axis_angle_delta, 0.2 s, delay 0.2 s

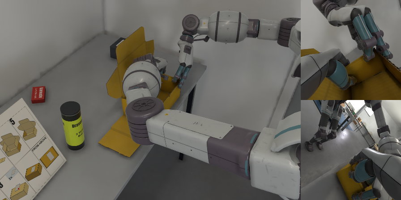R 637 -426 901, 24 19 -95, -43 90 8, 16, tips 23 62 150, 33 116 157, 3 81 156. L 736 -417 859, 11 -25 -96, -6 96 -26, 5, tips 23 -37 153, 30 -61 153, 6 -64 154. Base. Camera 204 752 1810, 33 -69 -65, -88 -47 4

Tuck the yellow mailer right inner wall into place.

right position: 0.0 0.0 -0.1; rotation: 0.02 -0.22 -0.97 0.5; gripper: 3.5; thumb: -0.1 -1.6 0.1; index: -0.3 1.0 -0.3; middle: 0.1 1.0 -0.3
left position: -0.1 0.0 0.1; rotation: -0.19 0.69 0.70 0.4; gripper: 0.0; thumb: 0.4 -1.4 -0.4; index: -0.1 0.7 -0.3; middle: 0.1 0.9 -0.5
base: 0.0 0.0 0.0
